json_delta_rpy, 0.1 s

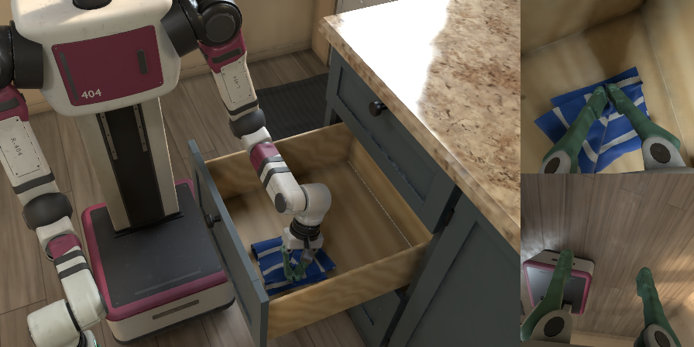R 466 -212 534, 0 0 -100, 0 -100 0, 100. L 386 274 466, 27 -29 -92, -17 -95 25, 2. Camera 913 -46 1506, -61 27 -74, 39 92 1

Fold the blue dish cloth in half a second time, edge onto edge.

{"left": {"grip": 0.20}}
